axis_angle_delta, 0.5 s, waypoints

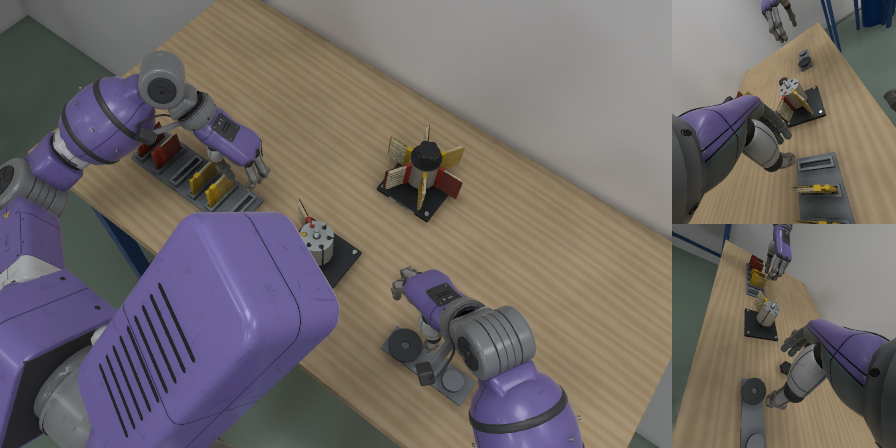R 441 -141 1002, 1 2 -100, 51 86 2, 73, tips 15 3 125, 24 91 126, 6 91 125, -10 40 66. L 482 247 966, 2 -2 -100, -31 95 -2, 22, tips 15 -28 124, 24 -65 125, 6 -65 125, -10 -40 66. Base. Camera 115 -203 1852, 39 26 -88, 60 -80 3

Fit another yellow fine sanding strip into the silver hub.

right position: 0.0 0.0 0.0; gripper: 7.4; thumb: 0.0 0.0 0.0; index: 0.0 0.0 -0.1; middle: 0.0 0.1 0.0; ring: 0.0 0.0 0.0
left position: -0.9 5.0 -4.8; rotation: 0.05 0.03 -1.00 18.5; gripper: 2.1; thumb: 0.0 0.0 0.0; middle: 0.0 0.0 0.0; ring: 0.0 0.0 0.0
base: 0.0 0.0 0.0
